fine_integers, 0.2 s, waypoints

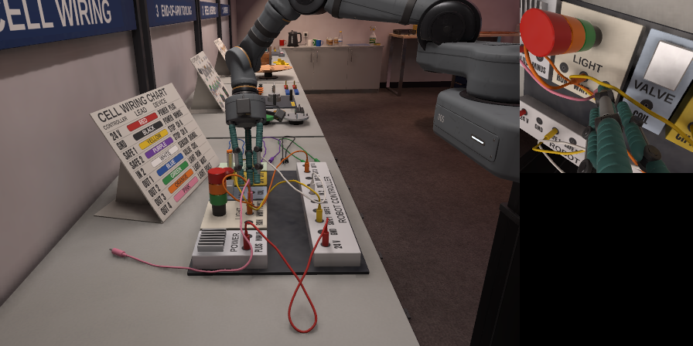R 509 -227 96, -4 47 -88, 84 -46 -28, 28. Base. Camera 474 678 475, 1 -93 -37, -100 0 -2
50868,-22725,9589,-23469,-13037,-2740,2796,0,0,0

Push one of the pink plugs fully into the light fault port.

50801,-22016,8356,-23083,-12894,-3517,2798,0,13,3
